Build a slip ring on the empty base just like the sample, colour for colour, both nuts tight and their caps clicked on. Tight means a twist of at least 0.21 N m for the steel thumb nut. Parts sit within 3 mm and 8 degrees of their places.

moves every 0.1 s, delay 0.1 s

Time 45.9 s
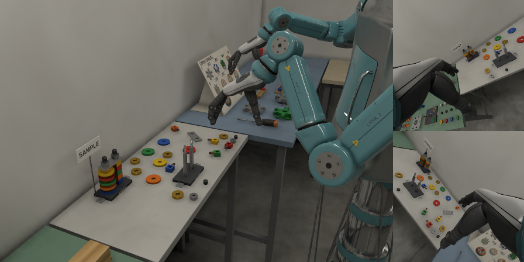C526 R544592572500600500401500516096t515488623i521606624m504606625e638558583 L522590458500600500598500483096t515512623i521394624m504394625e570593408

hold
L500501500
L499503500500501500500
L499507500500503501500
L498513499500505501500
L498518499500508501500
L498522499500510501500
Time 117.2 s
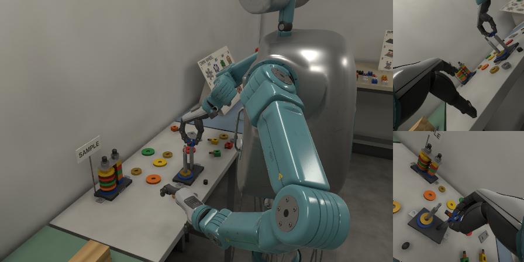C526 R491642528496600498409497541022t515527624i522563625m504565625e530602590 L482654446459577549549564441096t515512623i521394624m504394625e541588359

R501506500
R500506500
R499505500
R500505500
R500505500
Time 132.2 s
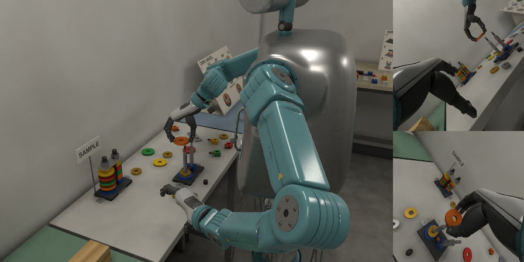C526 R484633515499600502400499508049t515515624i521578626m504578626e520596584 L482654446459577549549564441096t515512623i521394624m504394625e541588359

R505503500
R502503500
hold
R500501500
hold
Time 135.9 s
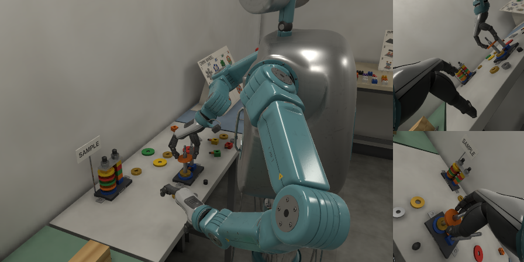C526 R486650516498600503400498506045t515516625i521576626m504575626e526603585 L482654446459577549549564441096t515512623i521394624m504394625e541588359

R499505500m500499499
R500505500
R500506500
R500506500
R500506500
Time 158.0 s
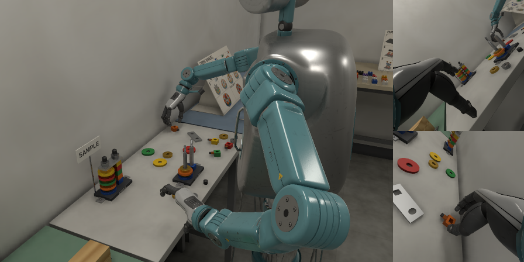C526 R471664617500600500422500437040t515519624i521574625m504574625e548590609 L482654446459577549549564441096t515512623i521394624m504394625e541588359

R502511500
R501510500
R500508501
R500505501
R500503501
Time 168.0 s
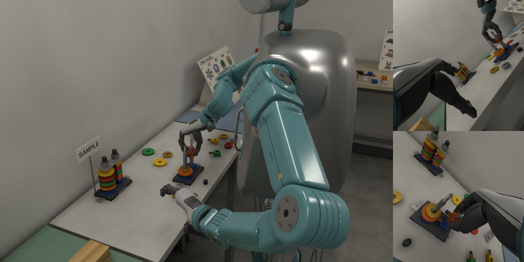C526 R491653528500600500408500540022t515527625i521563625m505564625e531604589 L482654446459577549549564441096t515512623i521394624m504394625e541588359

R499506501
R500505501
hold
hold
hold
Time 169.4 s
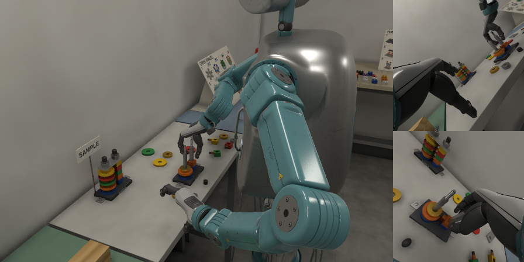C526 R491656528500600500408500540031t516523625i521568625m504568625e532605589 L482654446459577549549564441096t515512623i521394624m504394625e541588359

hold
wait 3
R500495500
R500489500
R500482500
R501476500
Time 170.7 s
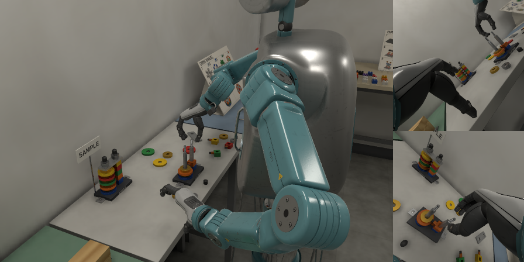C526 R490637529500600500407500538037t516521624i521572625m504572625e527598591 L482654446459577549549564441096t515512623i521394624m504394625e541588359

R479492519500483500500t499499500i500502500m500502500e516477527
R477499522500482501500
R477501523500482501500t500497500i500503500m500503500
R477502522500482500500m500503500
R476504520500481500500t500497500i500503500m500503500
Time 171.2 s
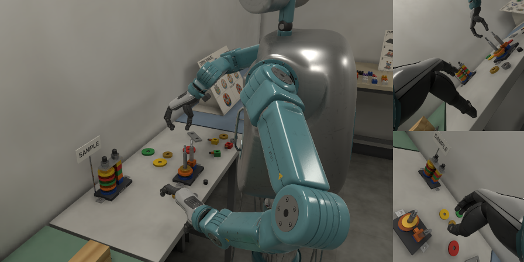C526 R480632539500600501400500509040t515520624i521575625m504574625e535588603 L482654446459577549549564441096t515512623i521394624m504394625e541588359

R476508519499481500500t500496500i500503500m500503500
R476512519499482500500
R476515520500482500500t500496500i500503500m500504500
R476518521500482501500m500502500
R476518520500482501500t500496500i500504500m500504500e496494500
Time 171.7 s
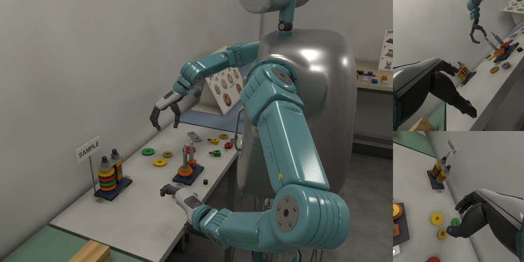C526 R468636548501600500402501479048t515515624i521578625m504578625e540583608 L482654446459577549549564441096t515512623i521394624m504394625e541588359

R476517518500482500500t500498500i500502500m500502500
R475517517500482500500t500495500i500505500m500505500
R475518518500482501500t500498500i500502500m500502500
R476521518500482501500t500495500i500505500m500505500
R478524516500484501500
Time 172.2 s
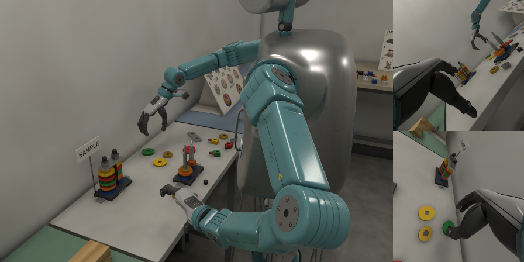C526 R454647559501600500416501446059t515510624i521584625m504584625e535582605 L482654446459577549549564441096t515512623i521394624m504394625e541588359

R483527512500488501500
R490529508500492500500
R495526504
R498521501
R500515500
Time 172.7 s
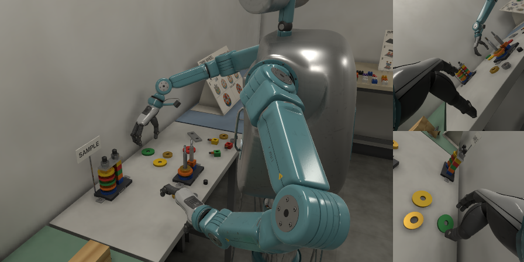C526 R447660564501600500428500431066t515507624i521587625m504587625e528590597 L482654446459577549549564441096t515512623i521394624m504394625e541588359

R501511500
R501506501
hold
hold
R500500500500499500500
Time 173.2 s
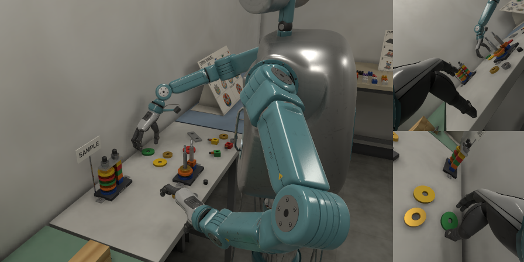C526 R447665564500600500428500431066t515507624i521587625m504587625e528593595 L482654446459577549549564441096t515512623i521394624m504394625e541588359

hold
hold
hold
R500501499
R500503499
R500505499
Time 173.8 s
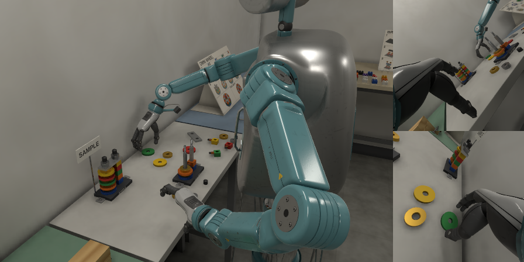C526 R447665564500600500428500430066t515507624i521587625m504587625e528593595 L482654446459577549549564441096t515512623i521394624m504394625e541588359

R500506500500500501500
R500507500
R499507500
R499506500
R499505500
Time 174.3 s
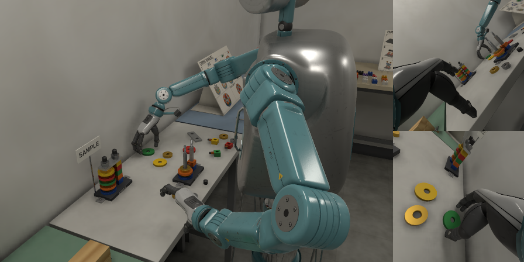C526 R447669564500600500428500430066t515507624i521587625m504587625e528595593 L482654446459577549549564441096t515512623i521394624m504394625e541588359

R500505501
R500505501
R501504500
hold
R500502499
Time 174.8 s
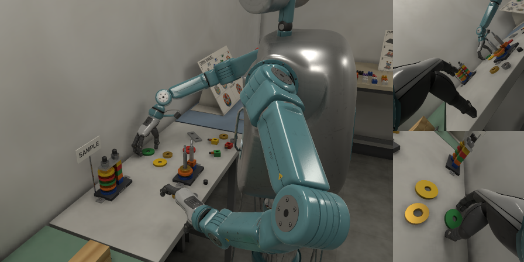C526 R447671564500600500428500430066t515507624i521587625m504587625e528597592 L482654446459577549549564441096t515512623i521394624m504394625e541588359

R500502500
hold
R500502500
R500502500
R500500500
Rt500500501
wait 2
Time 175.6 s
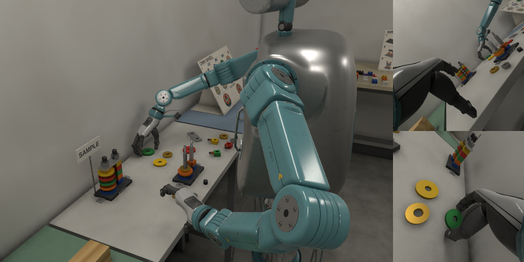C526 R447671564500600500428500430066t515506624i521587625m504587625e528597592 L482654446459577549549564441096t515512623i521394624m504394625e541588359

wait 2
Rt500501499i500497500m500497500
Rt500503499i500495500m500495500
Ri500495500
Rt500505500i500495500m500495500
R501501500t500505500i500495500m500495500
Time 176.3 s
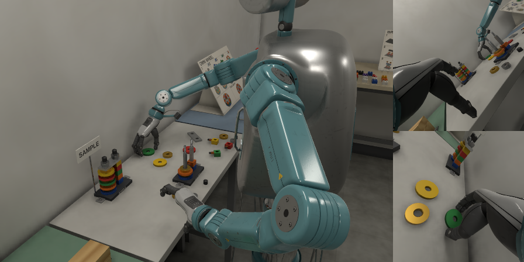C526 R447671564500600500428500430059t515509624i521582625m504583625e528597592 L482654446459577549549564441096t515512623i521394624m504394625e541588359

Rt500505500i500495500m500495500
Rt500505500i500495500m500495500
Ri500495500m500495500
Rt500500501i500501500m500495500
Rt500502500i500499500m499500500
Rt501505500i500497500
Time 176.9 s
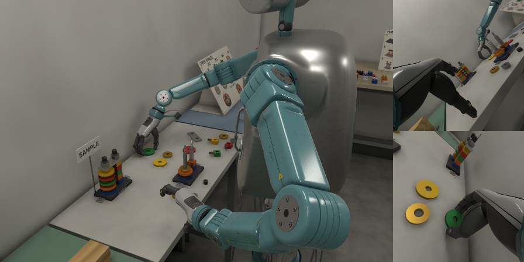C526 R447671564500600500428500430049t515512624i521576626m504576625e528597592 L482654446459577549549564441096t515512623i521394624m504394625e541588359

hold
Rm500499500
Rt500505500m501498500
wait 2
R500498500
R500496500
R500492500
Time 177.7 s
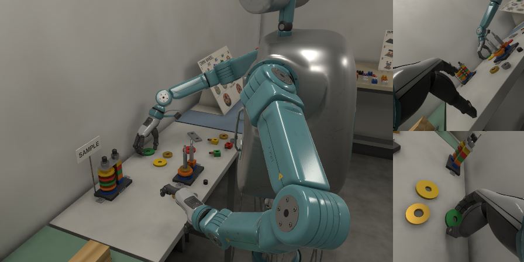C526 R447671564500600500428500430048t515514625i521576626m504577626e528597592 L482654446459577549549564441096t515512623i521394624m504394625e541588359

R501489499
R501487498
R502485497500501500500
R503483495500503500500
R505482493500504500500
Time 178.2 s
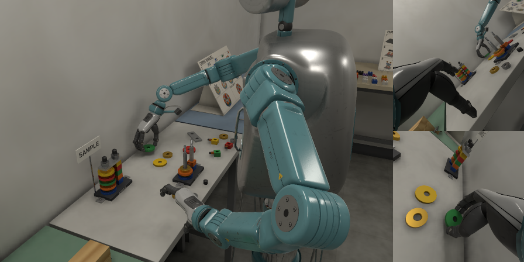C526 R447665563500600500428500431048t515514625i521576626m504577626e529594595 L482654446459577549549564441096t515512623i521394624m504394625e541588359

R508482488500506500500
R510481484499508500500
R513482480499509500500
R514483478500510500500
R515484478500510499500
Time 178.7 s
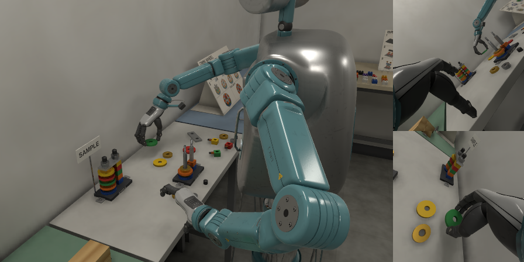C526 R452656556499600500420499440048t515514625i521576626m504577626e533588601 L482654446459577549549564441096t515512623i521394624m504394625e541588359

R514483478499511499500
R514482478499511500500e502496503
R514482479500511500500
R514482479500511499500
R514483478499511499500
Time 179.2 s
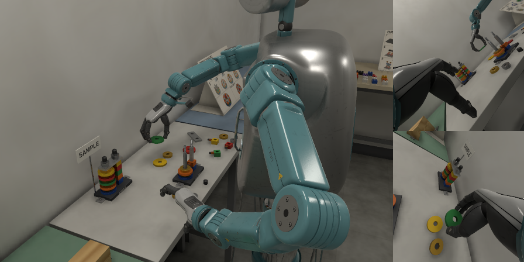C526 R459647545499600500410500456048t515514625i521576626m504577626e535586604 L482654446459577549549564441096t515512623i521394624m504394625e541588359

R514484478500511500500
R514484478500510500500
R515484478500510500500
R516486478500510499500
R517489479500510499500
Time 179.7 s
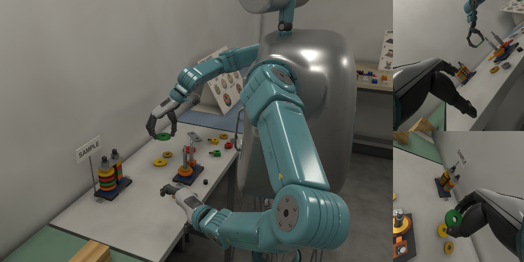C526 R466639535500600500404500472048t515514625i521576626m504577626e532588601 L482654446459577549549564441096t515512623i521394624m504394625e541588359

R517491481500510500500
R517493483500509500500
R517495484500507500500
R516497485500506500500e490503489
R516498486501506500500
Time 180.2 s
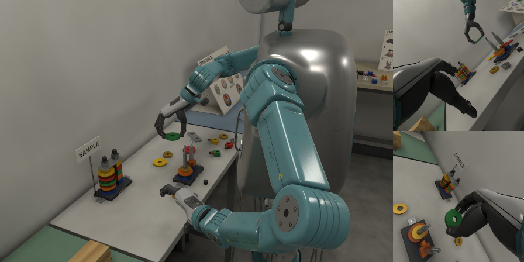C526 R476633524500600500400500491048t515514625i521576626m504577626e527591595 L482654446459577549549564441096t515512623i521394624m504394625e541588359

R514500488501505499500
R512502490500504499500
R511502492500503500500
R510501492500503500500
R509501493500503500500
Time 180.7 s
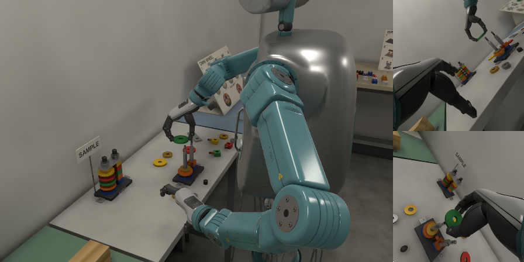C526 R483633518500600500400500500048t515514625i521576626m504577626e524594590 L482654446459577549549564441096t515512623i521394624m504394625e541588359

R507502494
R504504497501501500500
R502505499
hold
hold
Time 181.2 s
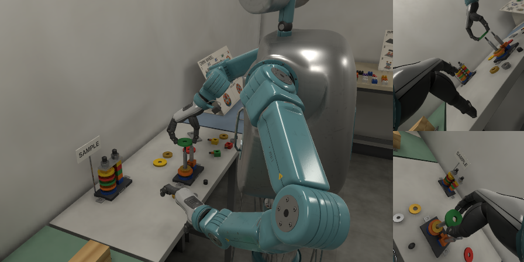C526 R486635516500600501400500503048t515514625i521576626m504577626e523596587 L482654446459577549549564441096t515512623i521394624m504394625e541588359

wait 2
R499500499
R499502498500500499500
R500504498
R500505499
R501505499
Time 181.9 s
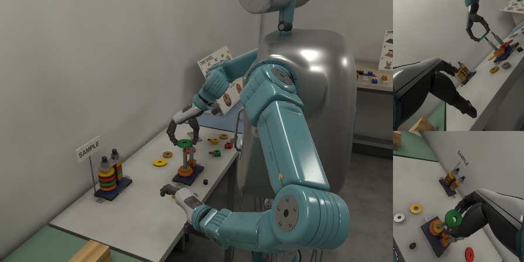C526 R486636515501600501400501503048t515514625i521576626m504577626e522597586 L482654446459577549549564441096t515512623i521394624m504394625e541588359

R500505500
R500506500
R500506500
R500506499
R499505499
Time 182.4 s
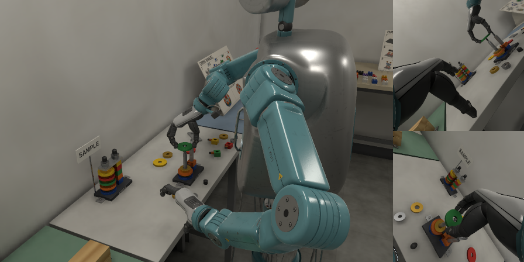C526 R486639515501600501400501503048t515514625i521576626m504577626e523598586 L482654446459577549549564441096t515512623i521394624m504394625e541588359

R499505500
R500506500
R500506500
R500505500
R500506500
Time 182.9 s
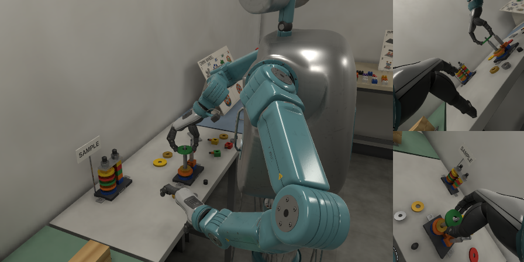C526 R486642515501600501400501503048t515514625i521576626m504577626e524600586 L482654446459577549549564441096t515512623i521394624m504394625e541588359

R500507500
R500507500e500500500
R501506500
R500505500
R500506500
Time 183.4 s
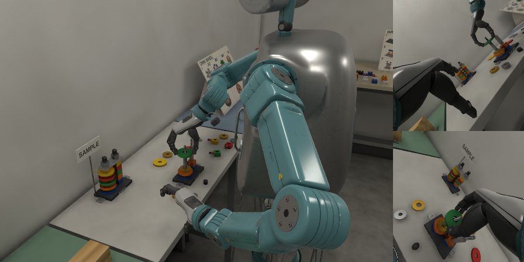C526 R486645515501600501400501503048t515514625i521576626m504577626e525600586 L482654446459577549549564441096t515512623i521394624m504394625e541588359

R500506500t500504499i500496499m500497499
R501506500t500503499i500496499
R500500500m500497500
hold
Rt500501500
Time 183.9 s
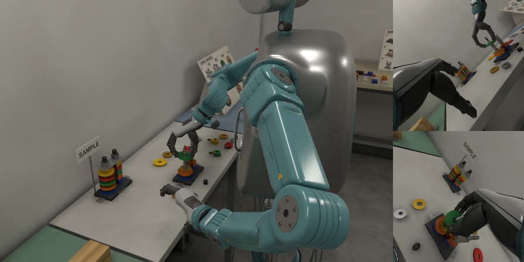C526 R485647515501600501400501503040t515519624i521574625m504575625e525601586 L482654446459577549549564441096t515512623i521394624m504394625e541588359

Ri500497500
Rt500501500
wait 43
Rt500499501i499498500
Rt500495501i500504500m500503500
Rt500490501i500510500m500508500
Rt500489500i500512500m500510500
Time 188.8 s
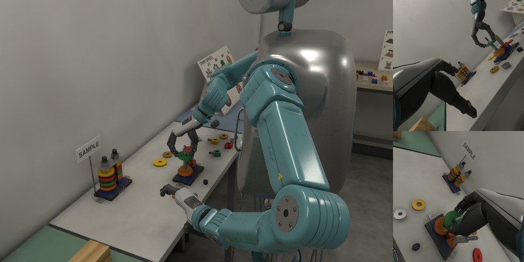C526 R485647515501600501400501503041t515519624i521574626m504575626e525601586 L482654446459577549549564441096t515512623i521394624m504394625e541588359

hold
hold
hold
hold
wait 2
R500494500
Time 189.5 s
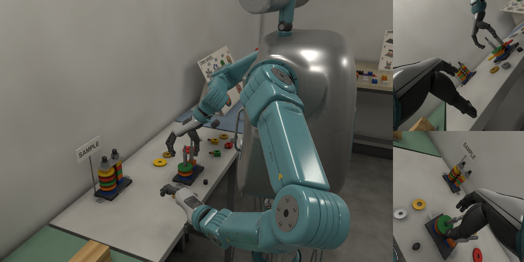C526 R486647515501600501400501503062t515508624i521585626m504585626e525601586 L482654446459577549549564441096t515512623i521394624m504394625e541588359

R500488501
R501481500
R501476501
R496473506
R489474514
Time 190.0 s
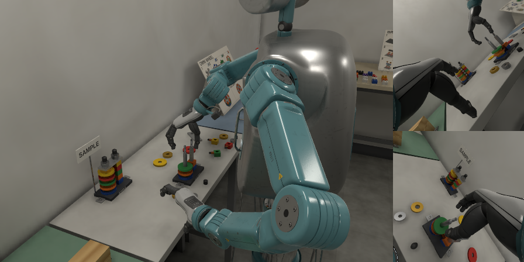C526 R486638515501600501400500503062t515508624i521585626m504585626e524599586 L482654446459577549549564441096t515512623i521394624m504394625e541588359

R483484525e507482521
R479495535t500501500
R478503541i500499500m500499500
R479509542499500501500t500502500i500498500m500498500
R482516540t500504500
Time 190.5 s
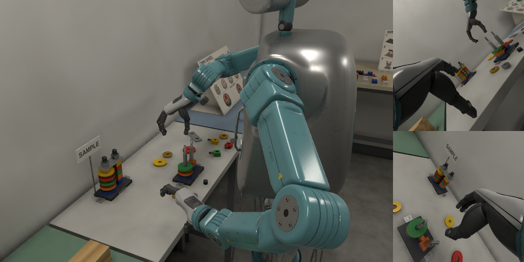C526 R476633531501600501400501503061t515509624i521585626m504585626e528591596 L482654446459577549549564441096t515512623i521394624m504394625e541588359

R484522538t500502500m500498500
R486525536t500503500i500499500e519499513
R489528534t500504500i500497500m500498500
R491530531t500501500i500499500m500499500
R494532527t500503500i500497500m500498500
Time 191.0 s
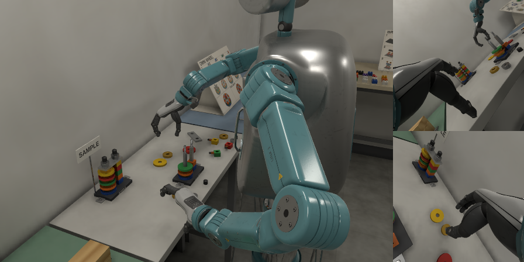C526 R468646550500600500400500503054t515514624i521582626m504582626e540590605 L482654446459577549549564441096t515512623i521394624m504394625e541588359

R496532519t500499500
R498531511i500499500
R500527505t500499500
R500521502e500507496
R500515500
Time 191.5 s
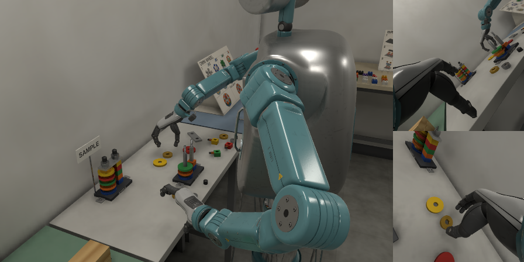C526 R467661558500600500400500503052t515513624i521580626m504580626e545595605 L482654446459577549549564441096t515512623i521394624m504394625e541588359

R500511499
R500506499
R500502500
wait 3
R500501500
R499502500
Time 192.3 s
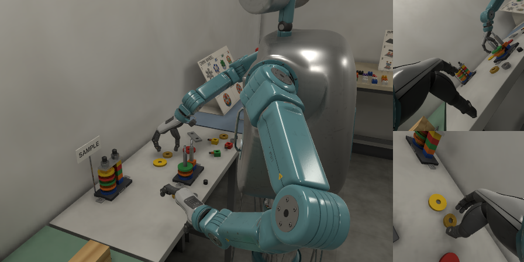C526 R467665557500600500400500503052t515513624i521580626m504580626e545597604 L482654446459577549549564441096t515512623i521394624m504394625e541588359

R498504500500501500500
R499505501
R500506501
R500506500
R499506500
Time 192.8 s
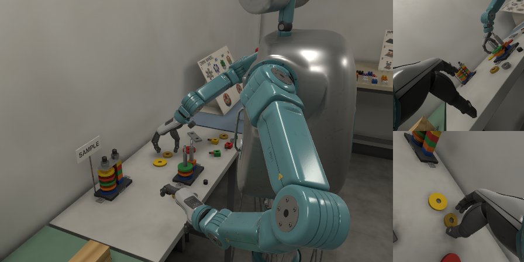C526 R467667558500600500400500504052t515513624i521580626m504580626e544598603 L482654446459577549549564441096t515512623i521394624m504394625e541588359

R499506500
R500505500
R500504501
R500503501
R500502500
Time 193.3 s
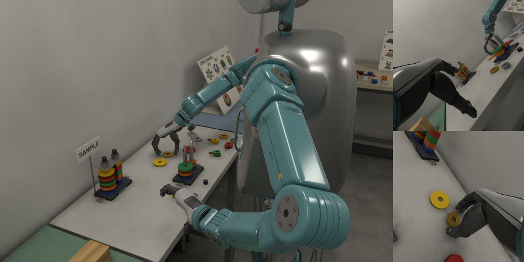C526 R466670558500600500400500504052t515513624i521580626m504580626e544599602 L482654446459577549549564441096t515512623i521394624m504394625e541588359

hold
R500501500
hold
R500501500
R500501500
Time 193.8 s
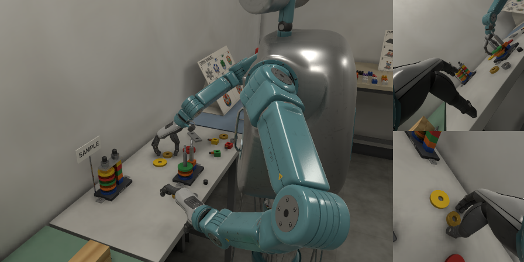C526 R466671558500600500400500504052t515513624i521580626m504580626e544600602 L482654446459577549549564441096t515512623i521394624m504394625e541588359

R500502499
hold
R500500500
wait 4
Rm499500499
Rt500501500i500499500m499499500
Rt500505500i500495500m500495500
hold
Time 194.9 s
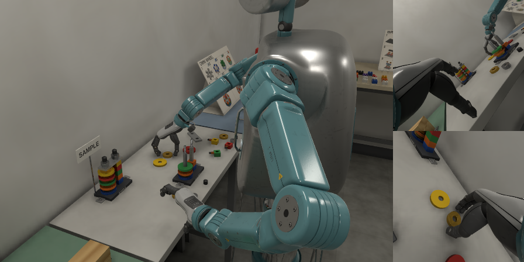C526 R466671558500600500400500503051t515514624i521580626m504580625e544600602 L482654446459577549549564441096t515512623i521394624m504394625e541588359

Rt500505500i500495500m500495500
Rt500504500i500494500m500495500
Rt500504500i500494500m500495500
Rt500504500i500494500m500495500
Rt500504500i500494500m500495500
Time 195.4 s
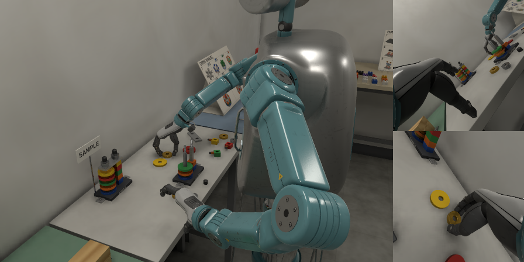C526 R466671558500600500400500503037t515519625i521571626m504571625e544600602 L482654446459577549549564441096t515512623i521394624m504394625e541588359

Rt500499500i500499500m500495500
Rt500504499i500497499m500499499
Rt500509498i500495498
Rt500511498m500500499
R500499500i500495499m500498500
R500497500t501508499i499494499m500497499
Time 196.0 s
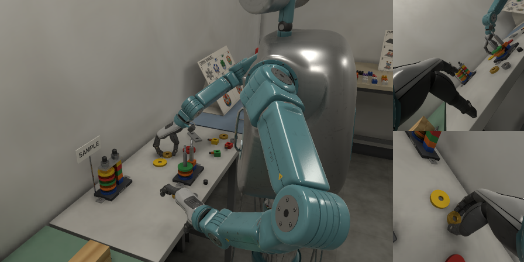C526 R466671558500600500400500504034t515521624i521570625m504570625e544600602 L482654446459577549549564441096t515512623i521394624m504394625e541588359

R501493500
R501488499
R501483499
R500478497
R501475494
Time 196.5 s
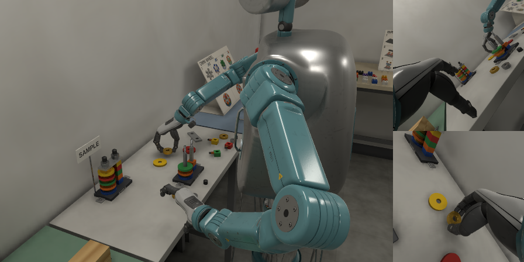C526 R467666557500600500400500504034t515520624i521569625m504569625e545598603 L482654446459577549549564441096t515512623i521394624m504394625e541588359

R503472490
R505470487
R506470483
R507471479e489492499
R507473475
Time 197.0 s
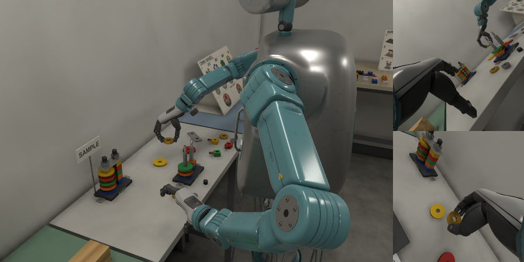C526 R469651551500600500400500504034t515521624i521569625m504569625e543594605 L482654446459577549549564441096t515512623i521394624m504394625e541588359

R507475472
R507476470
R508477471500499500500
R512479472
R515482473
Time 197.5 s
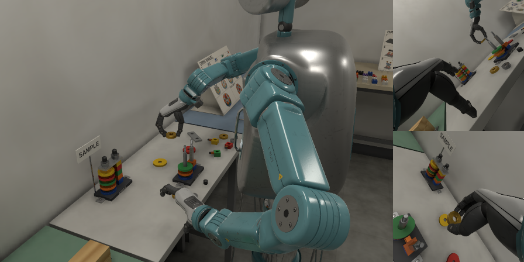C526 R473639538499600500400499503034t515521624i521569625m504569625e535593601 L482654446459577549549564441096t515512623i521394624m504394625e541588359

R515487473e483500486
R515492475
R514496477
R513499478
R511501481
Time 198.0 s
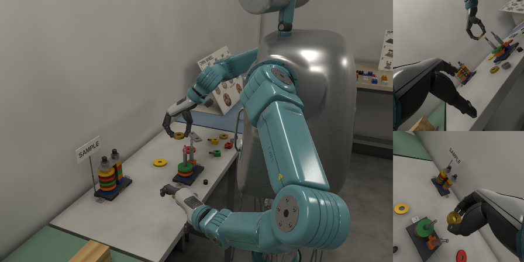C526 R481633523499600500400499503034t515521624i521569625m504569625e527594593 L482654446459577549549564441096t515512623i521394624m504394625e541588359

R510502484
R509502488
R508502491
R505504495
R502504498
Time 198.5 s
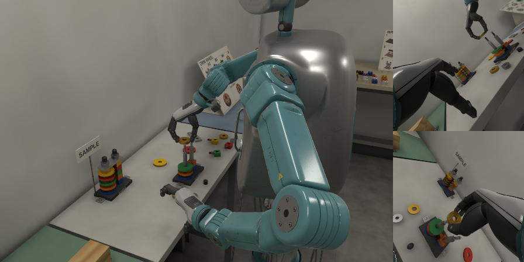C526 R486634517500600500400500503034t515521624i521569625m504569625e524598587 L482654446459577549549564441096t515512623i521394624m504394625e541588359

R501503500
hold
R500500500
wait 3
R499500499499500500500
R498501499
